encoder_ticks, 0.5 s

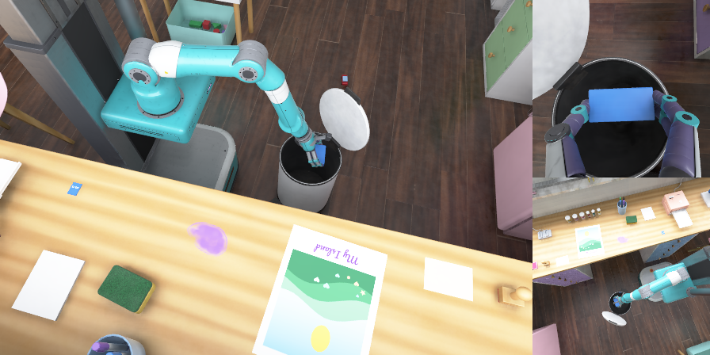R joints -8 77 82 3 -11 96, 588 75 416, 50 7 -87, 10 -100 -3, 74, tips 0 -45 123, 10 44 124, -10 44 123. Torso joints 300. Camera 567 -617 1516, -12 44 -89, 97 25 0
1956,2927,2981,2077,1924,3139,74,0,-45,123,10,44,124,-10,44,123,300

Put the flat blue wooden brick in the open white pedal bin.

1916,3202,2698,2088,1902,3121,59,0,-26,122,10,29,123,-10,31,123,300
